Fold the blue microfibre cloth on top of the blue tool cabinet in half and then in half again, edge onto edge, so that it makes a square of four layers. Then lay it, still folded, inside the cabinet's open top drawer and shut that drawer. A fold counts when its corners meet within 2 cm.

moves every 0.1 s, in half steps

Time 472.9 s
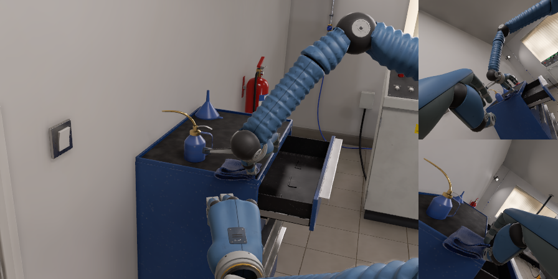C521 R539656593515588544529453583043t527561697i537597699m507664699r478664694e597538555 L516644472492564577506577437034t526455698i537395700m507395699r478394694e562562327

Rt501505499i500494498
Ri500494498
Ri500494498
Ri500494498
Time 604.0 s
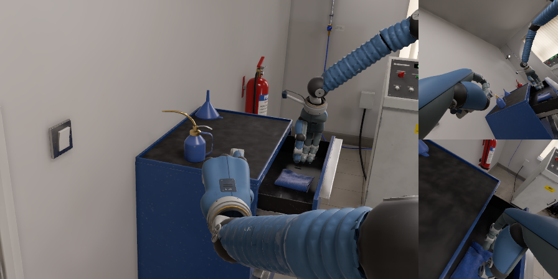C521 R593683678481593469531536588045t522514699i537573690m507596699r479596693e678540633 L512633501493564576506577436000t556376651i550325693m510436604r482440595e552561343

Rm500503500r500503500
Rm500503499
Rm500503499r500503500
R502496496
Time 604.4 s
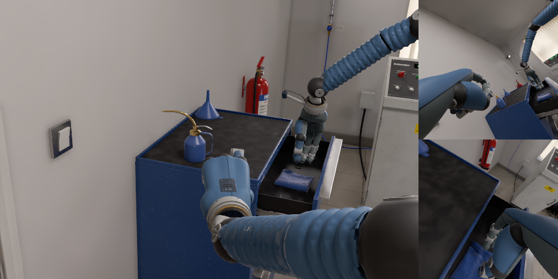C521 R593683678481593469531536588046t522514699i537573690m507599698r479600693e678540633 L512633501493564576506577436000t556376651i550325693m510436604r482440595e552561343

R498496486m500503499r500503499
R495498473
R491498463m500503500r500503499
R492498461t500501500m500504501r499504500
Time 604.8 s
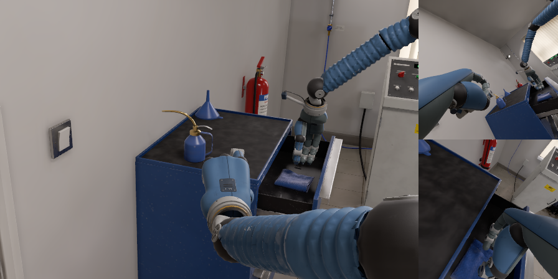C521 R592683675481593469531536588048t522514699i537573690m507603697r479603692e676539632 L512633501493564576506577436000t556376651i550325693m510436604r482440595e552561343

R492496461m500504501r499504501
R492496461m500504501r500504501
R491496463m500504500r500504501e467494489
R491498463m500504500r500504500e467496489
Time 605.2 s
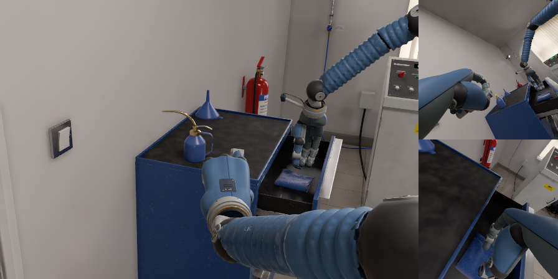C521 R590684668481593469531535588050t522515699i537573690m507608699r479608693e674536630 L512633501493564576506577436000t556376651i550325693m510436604r482440595e552561343

R491498463m500504500r500504500
R492498461m500505501r500504500
R492496461m500505501r500504500
R491496463m500505501r499504500
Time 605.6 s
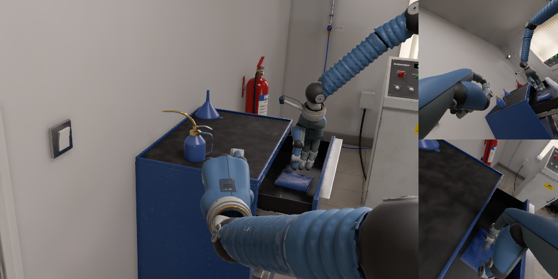C521 R588684662481593470531535588052t522515699i537573690m507614699r479613693e671534629 L512633501493564576506577436000t556376651i550325693m510436604r482440595e552561343

R492498461t500501500m500504500r499504500
R491498463m500503500r500504500
R491498463r500503500
R492498465
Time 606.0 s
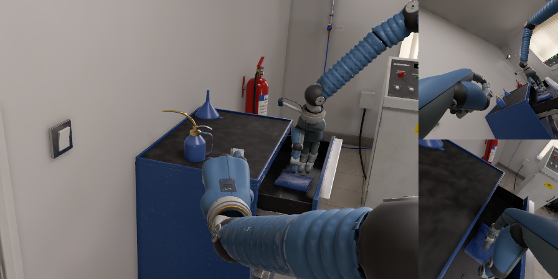C521 R586684656481593470531535588054t522516698i537573690m507618699r478618693e668532627 L512633501493564576506577436000t556376651i550325693m510436604r482440595e552561343

R497498474
R500496487
hold
hold
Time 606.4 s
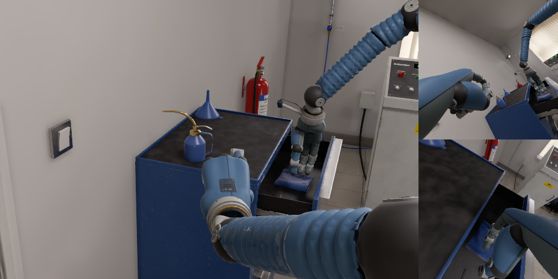C521 R586684653481593469531535588054t522516698i537573690m507618699r478619693e667532626 L512633501493564576506577436000t556376651i550325693m510436604r482440595e552561343

hold
hold
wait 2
R499494497
hold
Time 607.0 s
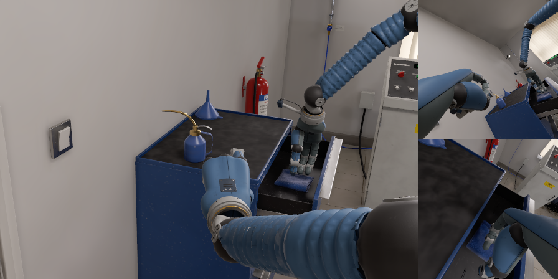C521 R586684653481593469531536588054t522516698i537573690m507618699r478619693e667532626 L512633501493564576506577436000t556376651i550325693m510436604r482440595e552562343

hold
hold
Ri500505503m500504500r500505501
Ri500505502r501506501
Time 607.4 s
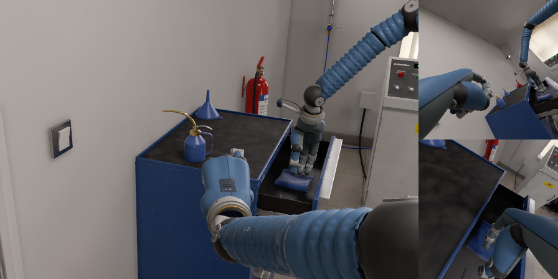C521 R585684653481593469531536588056t522516698i537576692m507620699r478622694e667532626 L512633501493564576506577436000t556376651i550325693m510436604r482440595e552562343

Ri500505503m500505501r501506501
Ri500505503m500505501r500505500
Ri500505502m500505500r500505500
Rt500501500m500504500r500505500
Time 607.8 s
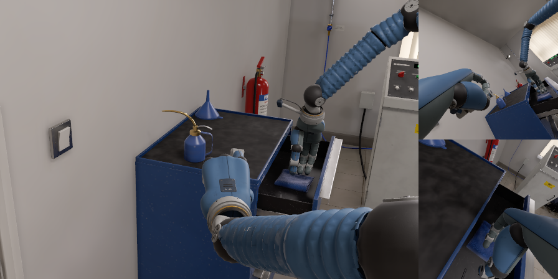C521 R585684653481593469531536588062t522516698i537582695m507626700r479628694e667532626 L512633501493564576506577436000t556376651i550325693m510436604r482440595e552561343

Ri499503501m500504500r500505500
Ri499504501m500504500r500504500
Ri499504501m500504500r500504500
Ri500504501m500504500r500504499
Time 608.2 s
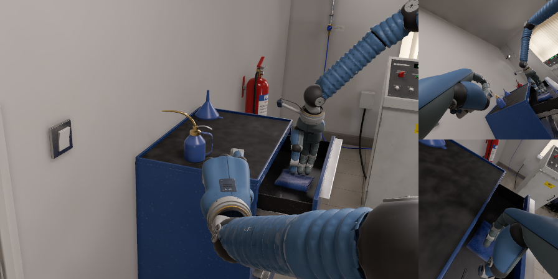C521 R585684653481593469531536588066t522517698i536587696m507631700r479634695e667532626 L512633501493564576506577436000t556376651i550325693m510436604r482440595e552562343

Ri500504501m500504499r500504499
Ri500504501m500504499r499504499
Ri500504501m500504500
R502496496t500501499i500504501m500504500
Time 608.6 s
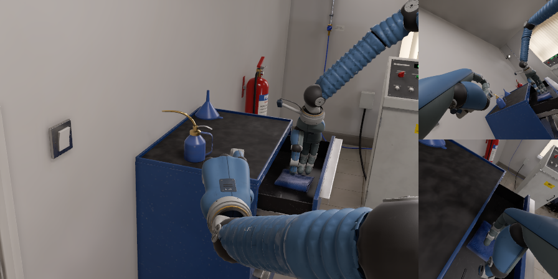C521 R585684653481593469531536588071t522517698i536592697m507636700r478638693e667532626 L512633501493564576506577436000t556376651i550325693m510436604r482440595e552562343

R502500492505500498500i500504501m500502500
R500502487511500496500i500504501
R498506481516500494500i500504501
R494508480519500493500i500504501
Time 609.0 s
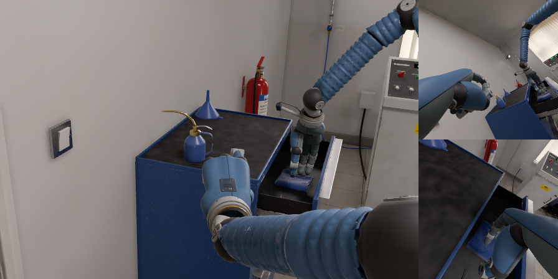C521 R585686652483595475532529590074t523518698i536597699m507638699r478639693e662530624 L512633501493564576506577436000t556376651i550325693m510436604r482440595e552561343

R494508480521500492500i500504500
R496510480521500492500i500504500
R498510481521500492500i500504500
R496510480521500492500i500505501e416504452
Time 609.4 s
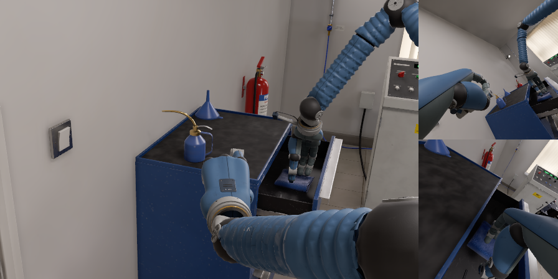C521 R584688649488598487533516593076t523518698i536602699m507638699r478639693e649528616 L512633501493564576506577436000t556376651i550325693m510436604r482440595e552561343

R497510479519500491500i500505501e416510452
R495508478519500493500i500505501e421514452
R496508480516500494500i500505501
R497506483515500496500i500505500
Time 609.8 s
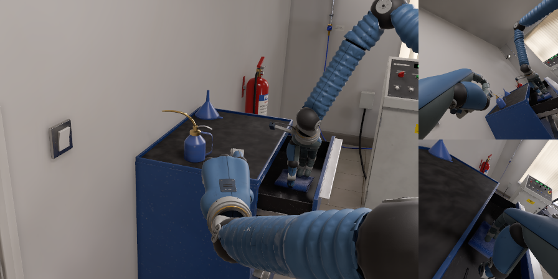C521 R583690647492600499533504594079t522518697i536609700m507638699r478639693e637528608 L512633501493564576506577436000t556376651i550325693m510436604r482440595e552561343

Ri500504500
Ri500504500
Ri500505501
Ri500505500
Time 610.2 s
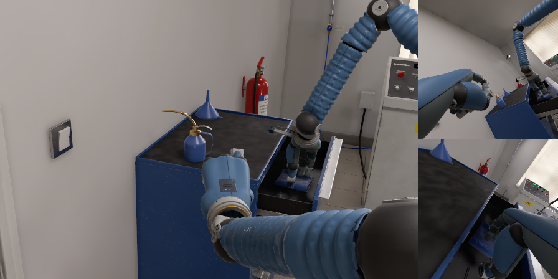C521 R583691646492600502533501594082t522518697i536614700m507638699r478639693e633529606 L512633501493564576506577436000t556376651i550325693m510436604r482440595e552561343

Ri500505500
Ri500504500
Ri500505500
Ri500505500
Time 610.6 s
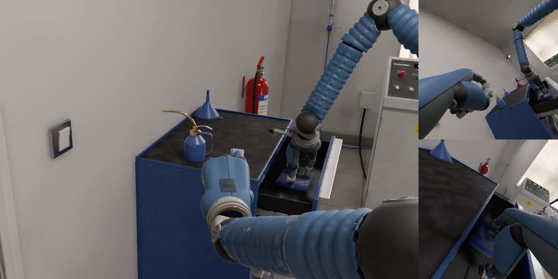C521 R583691646492600501533501594085t522518697i536620700m507638699r478639693e633529606 L512633501493564576506577436000t556376651i550325693m510436604r482440595e552561343

Ri500505500
Ri500505500
Ri500505500
Ri500505500
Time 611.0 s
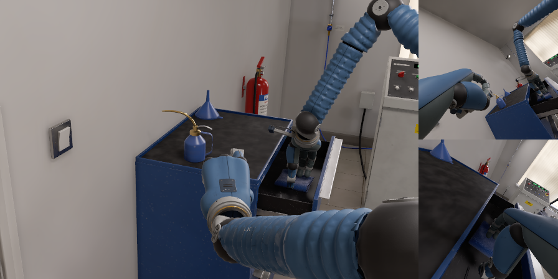C521 R583691646492600501533501594089t522518697i536627700m507638699r478639693e633529606 L512633501493564576506577436000t556376651i550325693m510436604r482440595e552561343

Ri501505500
Ri501505500
Ri500505500
Ri500505500
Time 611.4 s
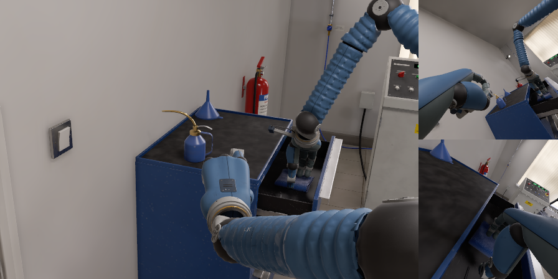C521 R583691646492600501533501594092t522518697i537633700m507638699r478639693e633529606 L512633501493564576506577436000t556376651i550325693m510436604r482440595e552561343

hold
Ri500504499
hold
R503496499
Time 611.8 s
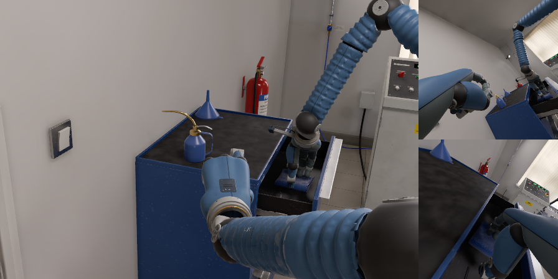C521 R583691646492600501533501594094t522518697i537638699m507638699r478639693e633529606 L512633501493564576506577436000t556376651i550325693m510436604r482440595e552561343

R504498500
hold
hold
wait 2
R501500498
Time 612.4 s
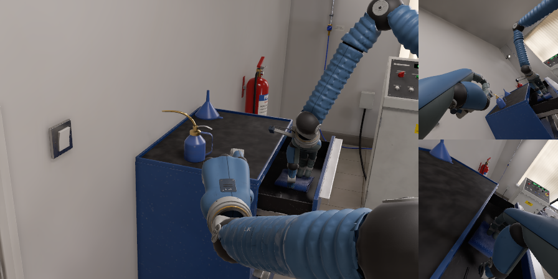C521 R583691647492600501533501594094t522518697i537638699m507638699r478639693e633529606 L512633501493564576506577436000t556376651i550325693m510436604r482440595e552561343

R501506498
R501510498
R503510499
R503510499
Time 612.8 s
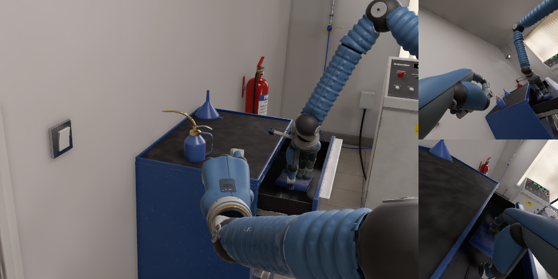C521 R583693647493600501533501594094t522518697i537638699m507638699r478639693e632531606 L512633501493564576506577436000t556376651i550325693m510436604r482440595e552561343

R503508499
R504504500
R505500503
R506498505
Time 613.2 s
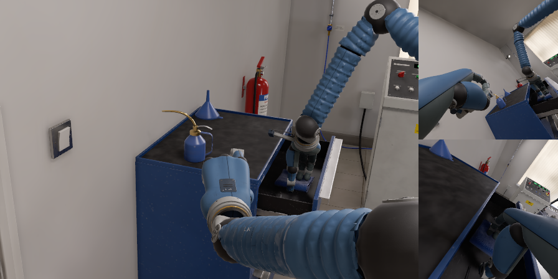C521 R584695647493600501533501594094t522518697i537638699m507638699r478638693e632532606 L512633501493564576506577436000t556376651i550325693m510436604r482440595e552561343

R506498507
R504496506
R504496506
R504496506
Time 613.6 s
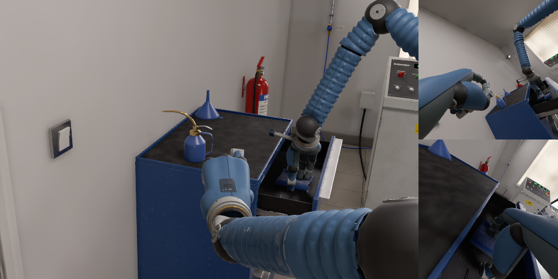C521 R584695648492600501533501594094t522518697i537638699m507638699r478638693e632532607 L512633501493564576506577436000t556376651i550325693m510436604r482440595e552561343

R506496507
hold
hold
hold
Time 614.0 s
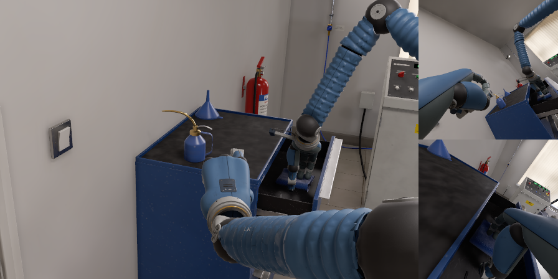C521 R585695649492600501533501594094t522518697i537638699m507638699r478638693e633532608 L512633501493564576506577436000t556376651i550325693m510436604r482440595e552561343

R502486496
R501476498
R504468502
R506468507496500500500
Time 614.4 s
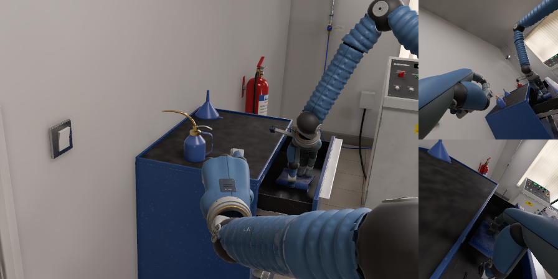C521 R585691650492600501533501594094t522518697i537638699m507638699r478638693e634530607 L512633501493564576506577436000t556376651i550325693m510436604r482440595e552561343

R512474517489500504500
R515478529482500505500
R521482541479500508500
R523484546479502508500
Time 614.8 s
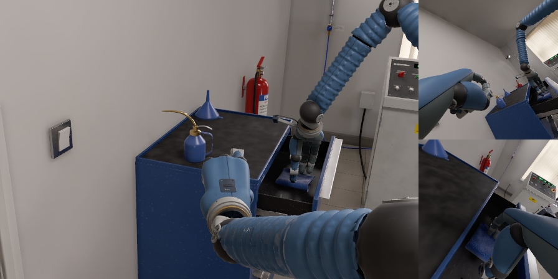C521 R587688654489599491533512594094t522518697i537638699m507638699r478639693e644528613 L512633501493564576506577436000t556376651i550325693m510436604r482440595e552561343

R520488542483502508500
R518492537489500506500
R516498532494500504500
R515502529
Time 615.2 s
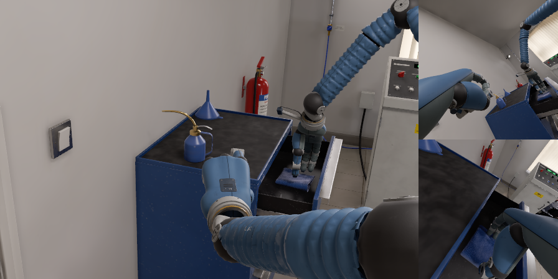C521 R590688661486598483533521592094t522518697i537638699m507638699r478639693e656529621 L512633501493564576506577436000t556376651i550325693m510436604r482440595e552562343

R515504529
R515506529
R516506527
R514506526
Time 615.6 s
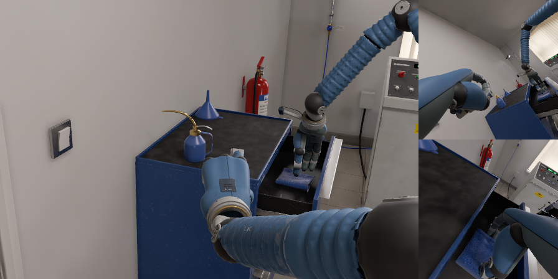C521 R592690666486598483533521592094t522518697i537638699m507638699r478639693e659532623 L512633501493564576506577436000t556376651i550325693m510436604r482440595e552561343

R510502516
hold
hold
hold
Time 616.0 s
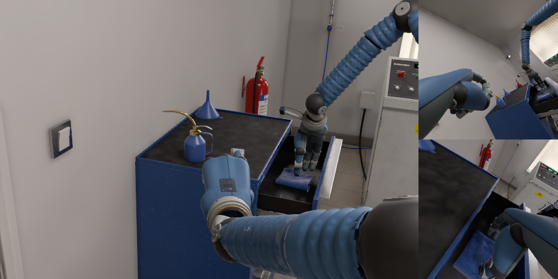C521 R593690668486598483533521592094t522518697i537638699m507638699r478639693e659533624 L512633501493564576506577436000t556376651i550325693m510436604r482440595e552561343

R501496498
Rt502510500
hold
Rt502510500
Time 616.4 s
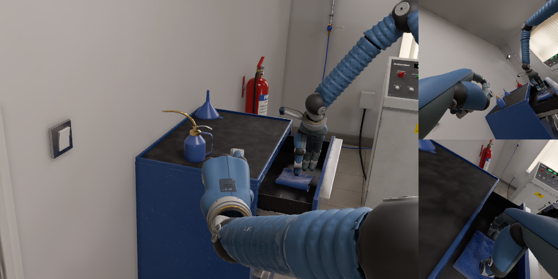C521 R593690668486598483533520592086t524526697i537638699m507638699r478639693e659533624 L512633501493564576506577436000t556376651i550325693m510436604r482440595e552561343

Rt501507500
Rt501505500
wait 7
R502494496
hold
hold
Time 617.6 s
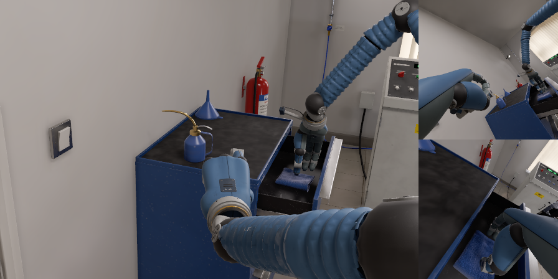C521 R593690668486598483533520592080t525532697i537638699m507638699r478639693e659532624 L512633501493564576506577436000t556376651i550325693m510436604r482440595e552561343

R502500496
R500504496503500499500
R500508496
R502508496
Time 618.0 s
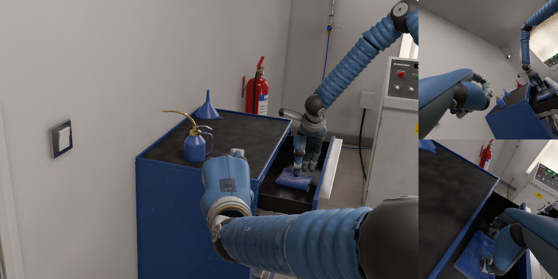C521 R592692668487598484533519592080t525532697i537638699m507638699r478639693e658533623 L512633501493564576506577436000t556376651i550325693m510436604r482440595e552561343

R504508497503500499500
R504506497
R502506496504500500500
R502506496
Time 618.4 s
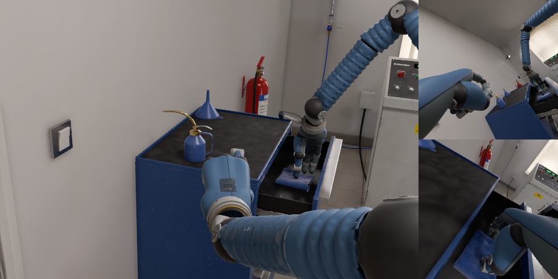C521 R593694668487598486533518593080t525532697i537638699m507638699r478639693e656534623 L512633501493564576506577436000t556376651i550325693m510436604r482440595e552561343

R502508496504500500500
R502508496503500499500
R502508496
R502506496503500499500
